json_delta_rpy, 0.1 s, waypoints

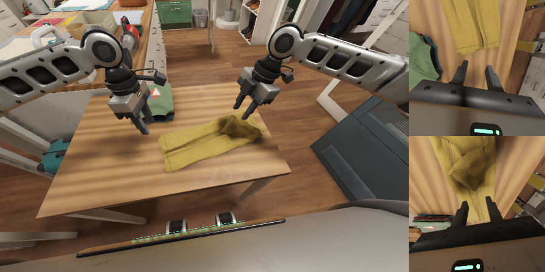R 422 -177 941, -2 27 -96, -95 -32 -7, 40. L 401 126 944, -11 -8 -99, -98 20 9, 40. Base. Head -8 55. Camera 112 -10 1266, 57 -8 -82, -14 -99 0

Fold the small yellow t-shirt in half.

{"right": {"position": {"x": -24.2, "y": 43.7, "z": 0.0}, "rotation": {"roll": -4.3, "pitch": -6.2, "yaw": 13.7}}, "left": {"position": {"x": 8.7, "y": 4.8, "z": -6.0}, "rotation": {"roll": -1.9, "pitch": -1.4, "yaw": -8.4}}, "head": {"pan": 0.3, "tilt": -0.8}}
